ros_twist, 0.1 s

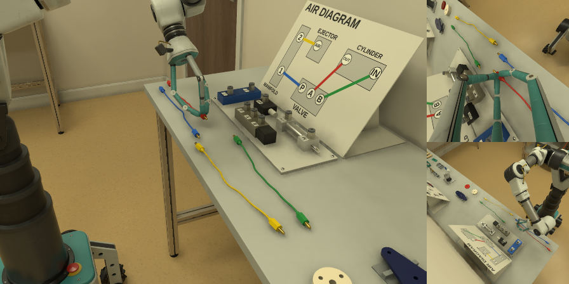R 495 -75 42, 8 -64 -77, -9 76 -64, 3, tips 0 -4 197, 10 3 198, -9 3 198. Base. Camera 162 -897 494, 35 78 -52, 91 -41 0

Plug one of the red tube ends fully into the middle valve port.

twist: {linear: {x: -0.004, y: -0.004, z: -0.005}, angular: {x: 0.02, y: 0.02, z: -0.08}}
gripper: {position: 0.000}
thumb: {thumb_x: 0.000, thumb_y: 0.011, thumb_z: -0.002}
index: {index_x: -0.011, index_y: -0.001, index_z: -0.011}
middle: {middle_x: 0.020, middle_y: -0.001, middle_z: -0.010}
cmd_vel: {linear: {x: 0.000, y: 0.000}, angular: {z: 0.00}}
